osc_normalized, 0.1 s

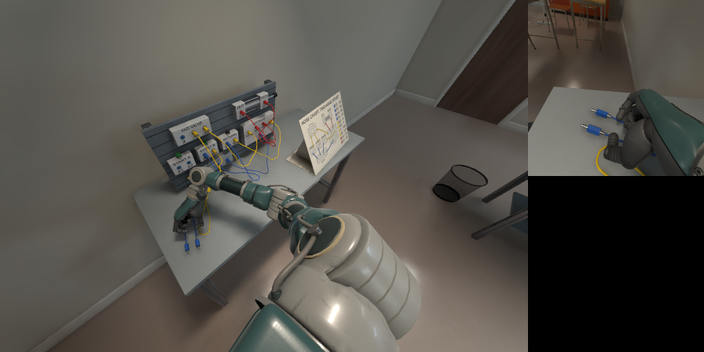R 504 -120 802, -40 20 -89, 45 89 -1, 13, tips 17 27 107, 17 66 108, 6 44 74, -10 40 66, -21 39 60. Base. Head -51 48. Camera 103 -65 1451, 42 -52 -74, -78 -63 0

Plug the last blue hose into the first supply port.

[-0.022, 0.009, -0.018, 0.000, 0.000, 0.000, 0.72, 0.000, 0.000, 0.000, 0.000, 0.000, 0.000, 0.000, 0.000, 0.000, 0.000, 0.000, 0.000, 0.000, 0.000, 0.000, 0.000, 0.000, 0.000, 0.000, 0.000]
